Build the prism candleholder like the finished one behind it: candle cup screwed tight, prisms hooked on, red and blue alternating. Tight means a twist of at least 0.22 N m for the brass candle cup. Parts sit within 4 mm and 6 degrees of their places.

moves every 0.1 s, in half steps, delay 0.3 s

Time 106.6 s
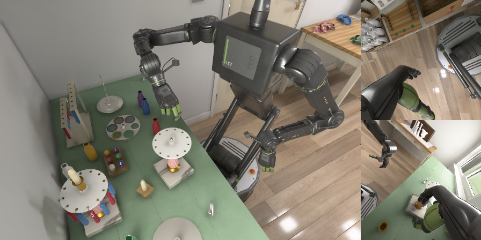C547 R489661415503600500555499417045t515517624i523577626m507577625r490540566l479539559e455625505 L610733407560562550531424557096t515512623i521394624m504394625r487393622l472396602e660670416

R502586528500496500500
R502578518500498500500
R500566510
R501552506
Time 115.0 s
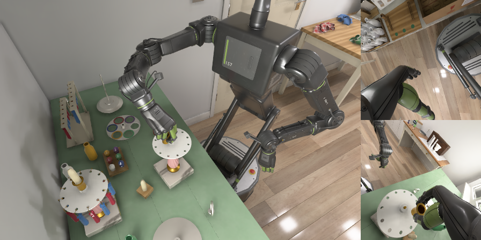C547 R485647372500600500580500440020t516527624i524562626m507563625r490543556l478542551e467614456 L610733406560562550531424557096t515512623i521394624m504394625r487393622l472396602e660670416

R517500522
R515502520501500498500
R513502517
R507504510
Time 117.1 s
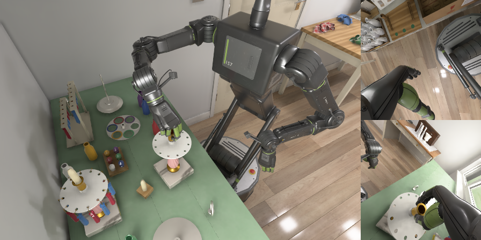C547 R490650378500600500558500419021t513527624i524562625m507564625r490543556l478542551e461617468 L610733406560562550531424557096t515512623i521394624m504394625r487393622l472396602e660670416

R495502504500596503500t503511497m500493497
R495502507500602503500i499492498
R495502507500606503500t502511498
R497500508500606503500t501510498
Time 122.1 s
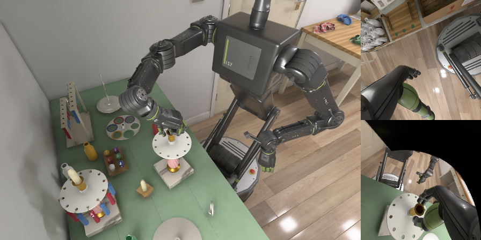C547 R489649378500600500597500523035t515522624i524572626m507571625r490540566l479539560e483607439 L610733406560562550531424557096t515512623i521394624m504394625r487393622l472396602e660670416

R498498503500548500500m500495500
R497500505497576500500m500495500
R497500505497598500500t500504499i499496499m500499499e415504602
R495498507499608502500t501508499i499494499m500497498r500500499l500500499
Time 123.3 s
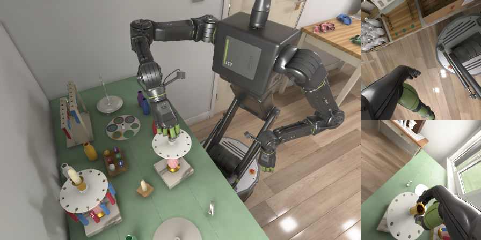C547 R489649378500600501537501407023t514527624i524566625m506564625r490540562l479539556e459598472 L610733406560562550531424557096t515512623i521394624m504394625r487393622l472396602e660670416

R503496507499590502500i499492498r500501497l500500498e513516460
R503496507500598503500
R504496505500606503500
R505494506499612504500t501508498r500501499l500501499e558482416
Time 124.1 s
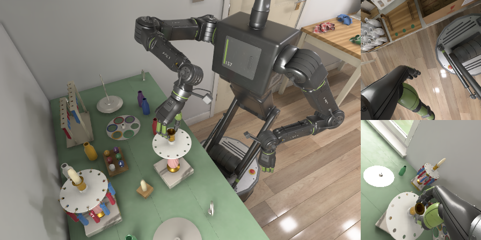C547 R490649379501600500416501445023t515527624i525566625m506565626r490541557l479540552e469592457 L610733406560562550531424557096t515512623i521394624m504394625r487393622l472396602e660670416

R508492503500568503500e539536456
R505494503500540500500e524522473
hold
hold
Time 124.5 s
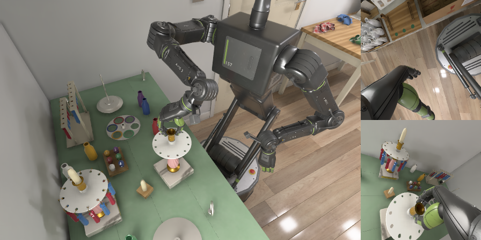C547 R490649379500600500402500521023t515527624i525566625m506565626r490542556l478541551e482592442 L610733406560562550531424557096t515512623i521394624m504394625r487393622l472396602e660670416

R505492503502500501500t500507499i498493499m500493498r500501500
Rt500503499i499497499m500497499
Rt500499500i500501500m500501500r500499500
Rt500497500i500502500m500503500r500499500
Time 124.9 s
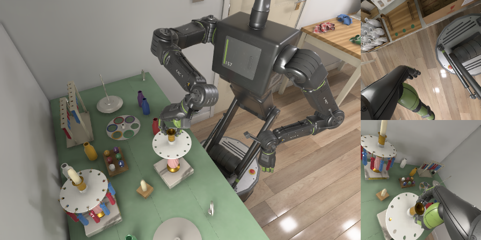C547 R490650379500600500407500538023t516527624i525566625m506564626r490542556l478542551e485595439 L609733406560562550531424557096t515512623i521394624m504394625r487393622l472396602e660670416

R505494503t500495500i500504499m500504499
Ri500503499m500503499
Rt500498500
hold
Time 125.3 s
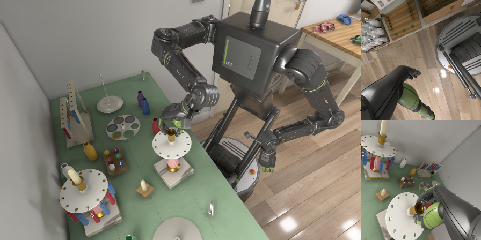C547 R490649379500600500408500538027t516526624i525569626m506567626r490542556l478542550e485595438 L610733406560562550531424557096t515512623i521394624m504394625r487393622l472396602e660670416

hold
R498498503500482500500
R498498503498460499500
R497498505498434499500e467462540
R497498505501410498500m500503500r500499502l500499501
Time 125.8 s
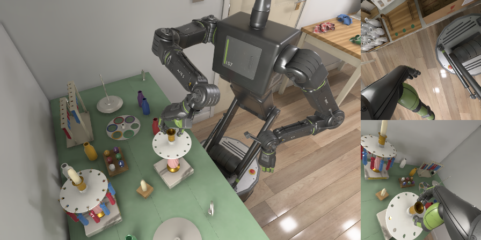C547 R491649379500600501407500538034t515522624i525573625m507570625r490542556l478542550e486595438 L610733406560562550531424557096t515512623i521394624m504394625r487393622l472396602e660670416

R497498505501398498500l500499502
R497498505501396498500i499500500r500499506l501498505
R498498503501396498500t500499501l501499503
R497500500500396497500l501498504
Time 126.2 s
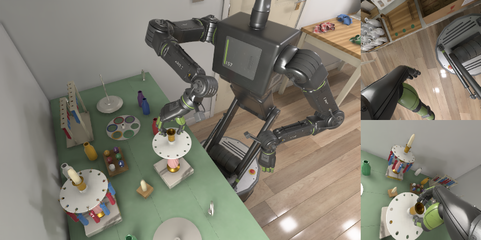C547 R490649379500600500400500491034t515522624i525573625m506571625r490541556l478541551e478589447 L610733406560562550531424557096t515512623i521394624m504394625r487393622l472396602e660671416

R497500500500398497500r500500502l500500504e453520572
R496498502500402497500r500500502l500500504
R497498500500408497500m500499500r500500502
R498500499500416497500r500500502
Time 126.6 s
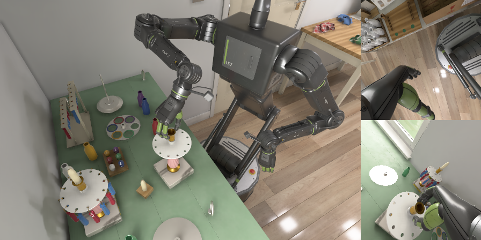C547 R490649379500600501436501423036t515522625i524573625m507573625r490540562l479539555e465591463 L610733406560562550531424557096t515512623i521394624m504394625r487393622l472396602e660670416

R498500499500422497500r500500502l501500501
R498498499498422499500r500500502
R498498499500420500500e504528481
R501500498500416500500
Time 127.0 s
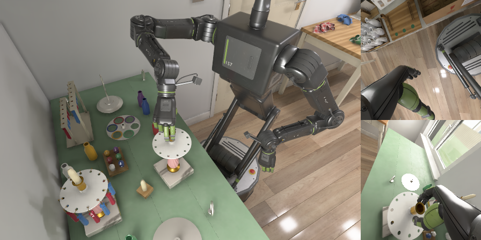C547 R489649379500600501500501400036t515521625i524573625m506572625r490540564l478539559e459597473 L610733406560562550531424557096t515512623i521394624m504394625r487393622l472396602e660670416

R503498500498410499500
R503498500501404498500
R501496498500400500500e549514417
R503496500498402499500
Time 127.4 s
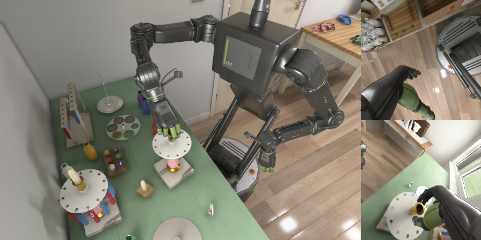C547 R489649378500600500557501418036t515521625i524573625m506572625r490540566l479539560e460604469 L610733406560562550531424557096t515512623i521394624m504394625r487393622l472396602e660670416

R504498501498418499500
R503498502500442500500
R499496504500470503500
hold
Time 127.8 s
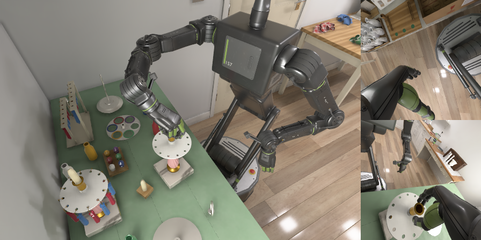C547 R489649378500600500597500476036t515521625i524573625m506572625r490540566l479539560e469609453 L610733406560562550531424557096t515512623i521394624m504394625r487393622l472396602e660670416

hold
hold
hold
hold
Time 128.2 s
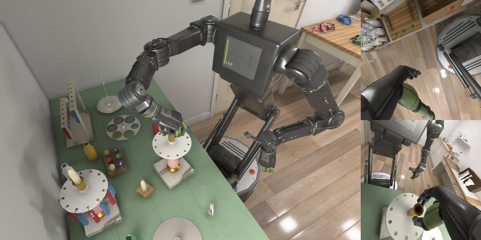C547 R490649377500600500600500504036t515521625i524573625m506572625r490540566l479539560e476608445 L610733406560562550531424557096t515512623i521394624m504394625r487393622l472396602e660670416

R502500501
hold
hold
Rt500502500m500498500
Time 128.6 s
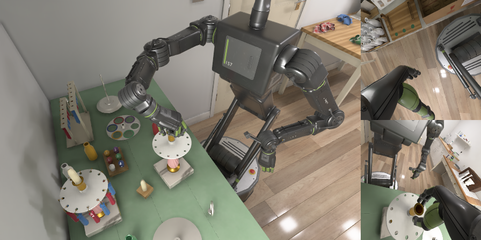C547 R489649377500600500600500503036t515521625i524573625m506572625r490540566l479539560e476608445 L610733406560562550531424557096t515512623i521394624m504394625r487393622l472396602e660670416

Rt500506500i500496501m500495500
Rm500495500
Rt499506500i500495500m500495500
Rt500501500i500493500m500495500
Ri500493500m500495500
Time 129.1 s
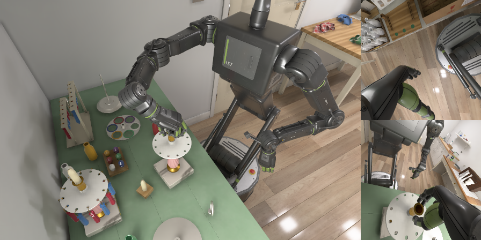C547 R490649377500600500600500503033t516523625i524572625m506570625r490540566l479539560e476608444 L610733406560562550531424557096t515512623i521394624m504394625r487393622l472396602e660670416

Rt500500499i500499500m500494500
R499498502t500506499i499497499m500499499
Rt500512497i499496498m500498498r500500499l500500499
Rt501515497i499493498m500497498r500500497l500500497
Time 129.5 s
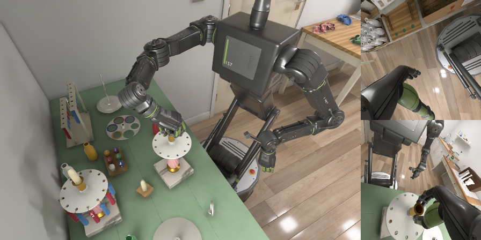C547 R490649377500600500600500503026t515524625i524566626m506564626r490540566l479539560e476608445 L610733406560562550531424557096t515512623i521394624m504394625r487393622l472396602e660670416

Rt501515497i499492498m499495498
R500496503500514500500r500500497e487496515
R499498504500536500500r500500497l501501498
R498498506499564502500m500495498l501501498
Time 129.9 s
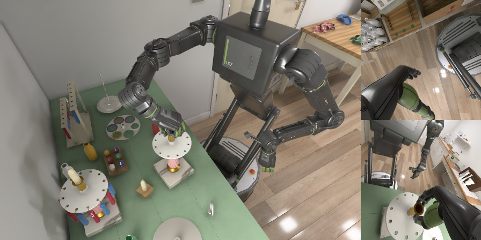C547 R489649377500600500600500503024t515526625i524567626m507564625r490540565l479539559e476608444 L610733406560562550531424557096t515512623i521394624m504394625r487393622l472396602e660670416

R498498506499588502500r500500497l501501498e436498587
R498500506497602500500i498492498r500500497l500500498
R500500507498604499500e455472581
R500498507500596500500t504513497r500501497l500500498e471450568
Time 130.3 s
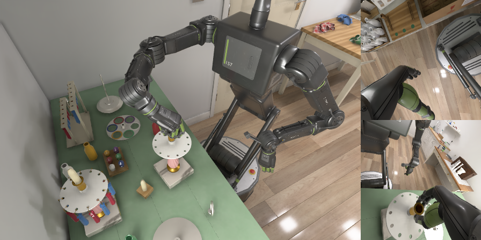C547 R489649377499600501597501477022t513527625i524566626m506563625r490540561l479540556e470609452 L610733406560562550531424557096t515512623i521394624m504394625r487393622l472396602e660670416

R501500506499586502500
R501500506499580502500
R503498507499578502500t506512497r500501499l500501499
R503500507499578502500
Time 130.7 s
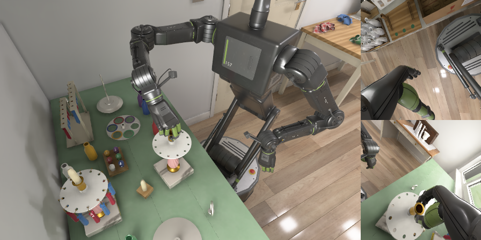C547 R489649378500600501556501417022t512528625i524566626m506563625r490540558l479540553e460603469 L610733406560562550531424557096t515512623i521394624m504394625r487393622l472396602e660670416

R504500505500578500500e510488483
R505500503502588501500i499491497r499501499l500501499e512518462
R505498503500602503500
R508498503499608504500
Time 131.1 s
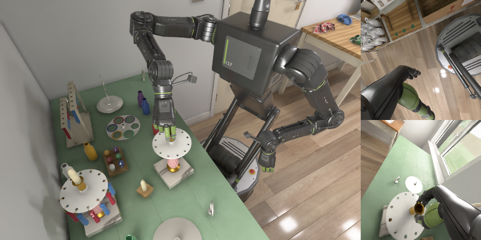C547 R489649378500600500500500400022t513528625i524567626m506564625r490542557l478541552e460591473 L610733406560562550531424557096t515512623i521394624m504394625r487393622l472396602e660670416

R506498502499608504500
R507496500500606503500e562486417
R507496500500608503500e571482418
R507496497500608503500
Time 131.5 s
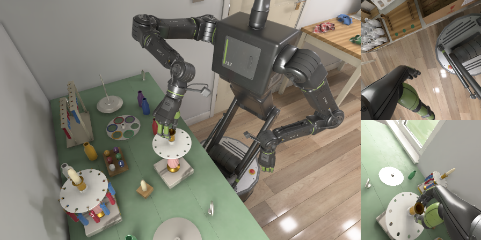C547 R489649379501600500434500425022t514528624i525567625m506564625r490542556l478542551e465592463 L609733406560562550531424557096t515512623i521394624m504394625r487393622l472396602e660670416

R507494497500604503500
R507494497500586503500
R504496498502564501500
R503496500502538501500
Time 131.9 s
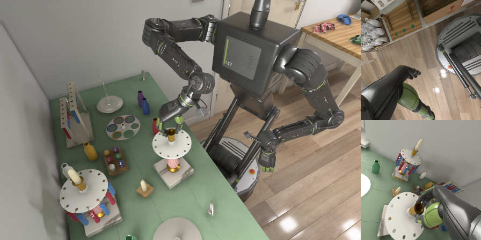C547 R490649379501600499400501496022t514528624i525567625m506564625r490542556l478542551e478590446 L610733406560562550531424557096t515512623i521394624m504394625r487393622l472396602e660670416

hold
R503494500
Rt506511497i498489498r500501500
Rt505509498i498491498m500495498
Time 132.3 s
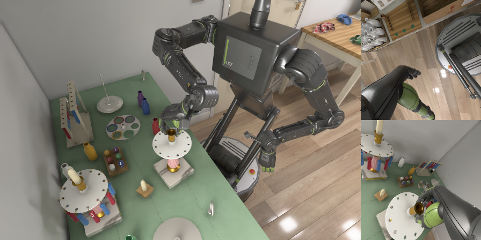C547 R490650379500600500410500543022t514528624i525567625m506564625r490542556l478542551e486595438 L610733406560562550531424557096t515512623i521394624m504394625r487393622l472396602e660670416

Rt501503499i499497499m500498499
Rt499499500i500501500m500501500r500499500
Rt499497500i500503500m500503500
Rt500495500i500504500m500504500
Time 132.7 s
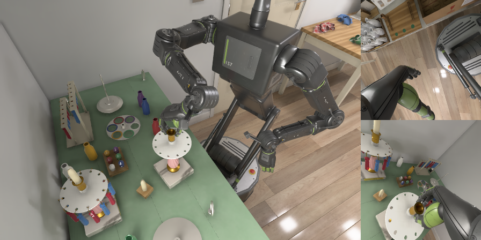C547 R490650379500600500410500544022t515528624i524567626m506564625r490543556l478542551e487595437 L610733406560562550531424557096t515512623i521394624m504394625r487393622l472396602e660670416

Rt500493500i500505499m500507499r500498503l500500502
Rt501495500i499504499m501507499r500499506l501498505
Rt501498500i499501499r500499505l501497505
R498498503500498500500i499498500m500501500l501498505
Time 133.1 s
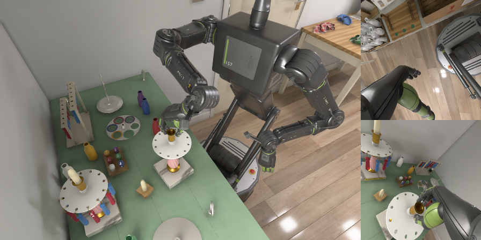C547 R491649379500600500410500544029t514526624i524571626m506568626r490542556l478542551e487595437 L610733406560562550531424557096t515512623i521394624m504394625r487393622l472396602e660670416

R499498504500480500500m500499500r500500502l500500503
R499498504500458500500m500498500r500500502l500500502
R497498505498432499500r500500502l500500502e463468538
R497498505501410498500r500500502e453458555
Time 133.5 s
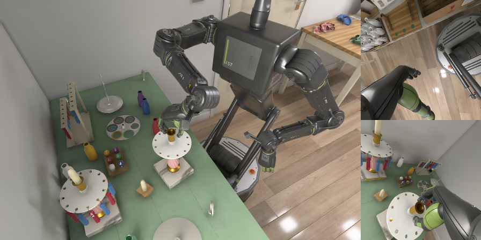C547 R491649378500600500410500544038t515521624i524574625m506574625r490540561l479539556e487595437 L610733406560562550531424557096t515512623i521394624m504394625r487393622l472396602e660670416

R497498505501398498500r500500502
R497500505501396498500r500500502
R498500503501396498500
R499500502500396497500
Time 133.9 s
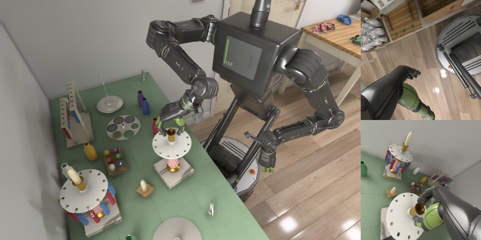C547 R490649378500600500400500496036t515521624i523572625m506573625r490540564l478539559e479589445 L610733406560562550531424557096t515512623i521394624m504394625r487393622l472396602e660670416

R497498500500398497500
R496498502500402497500e461526561
R497500500500408497500
R498498499500416497500
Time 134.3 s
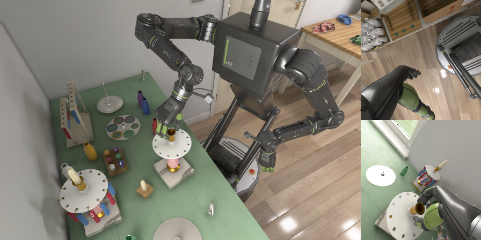C547 R490649379500600501432500426036t515521624i523572625m506572625r490540566l478539559e466590461 L610733406560562550531424557096t515512623i521394624m504394625r487393622l472396602e660670416

R498500499501420498500
R498498499498420499500
R500498500498420499500e500532490
R500498500501416498500
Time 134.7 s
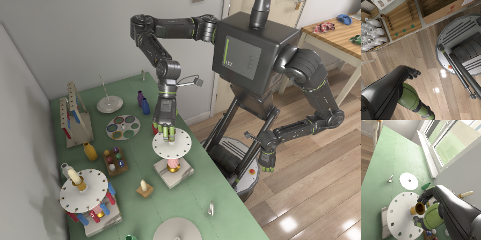C547 R489649379500600501495501400036t515521624i523572625m506572625r490540566l478539559e460596472 L610733406560562550531424557096t515512623i521394624m504394625r487393622l472396602e660670416

R501496498500412500500
R501498498498406499500e529530439
R501498498500400500500
R503498500500406500500
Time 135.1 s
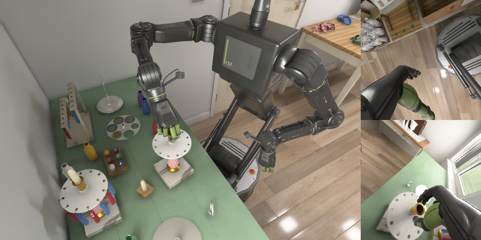C547 R489649378500600501553501415036t515521624i523572625m506572625r490540566l478539559e460604470 L610733406560562550531424557096t515512623i521394624m504394625r487393622l472396602e660670416

R504498501498424499500
R502498504500448500500
R499496504500476500500
R499496504500494500500
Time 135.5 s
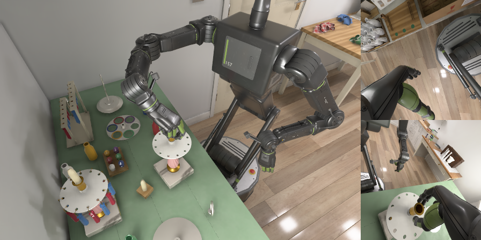C547 R489649377500600500595500470036t515521624i523572625m506572625r490540566l478539559e468609454 L610733406560562550531424557096t515512623i521394624m504394625r487393622l472396602e660670416

hold
hold
hold
Rt500503500i500497500m500497500
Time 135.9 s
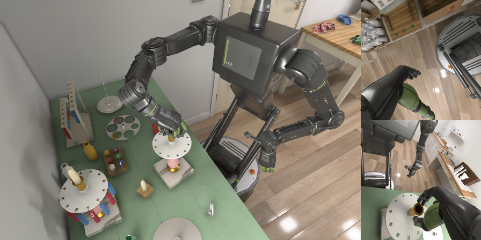C547 R490649377501600500600499493036t515521624i523572625m506572625r490540566l478539559e473609448 L610733406560562550531424557096t515512623i521394624m504394625r487393622l472396602e660670416

Rt500505500i500495500m500496500
hold
Rt500499500i500495500m500496501
R500498503t500499500i500495500m500496501
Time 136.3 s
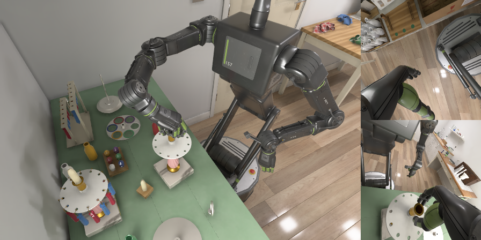C547 R490649377501600500600499493035t515522624i523572625m506572625r490540566l478539559e473609448 L610733406560562550531424557096t515512623i521394624m504394625r487393622l472396602e660671416

Ri501500500m500496500
Ri500501500m500494500
Rm500494500
hold
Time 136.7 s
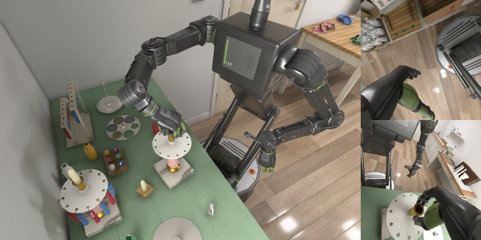C547 R490649377501600500600499493029t515523624i524567626m506567626r490540566l478539559e473609448 L610733406560562550531424557096t515512623i521394624m504394625r487393622l472396602e660670416

Rt501505499i500497499m500499498
Rt501507499i500496499m500499498r500500497l501500498
R498498503499518502500e483496520
R498498503499542502500t500507499i500496500m500496499r500500497l501500497
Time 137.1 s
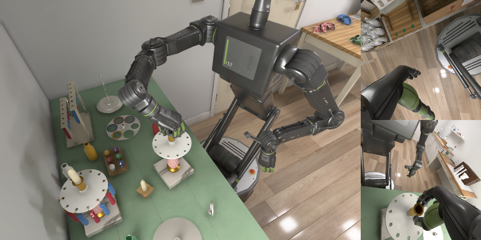C547 R490649377501600500600499493027t515523625i524567626m506562626r490540566l478539559e473609448 L610733406560562550531424557096t515512623i521394624m504394625r487393622l472396602e660670416

R498498506500568500500t501507499i499495499r500500497
R498500506500592500500t501508499m500495499l500500498e445488584
R498500506499598502500t503509498i499494498m499495498r500500497l500500498
R498498506499594502500t503510498r500500497l500501498e467458570
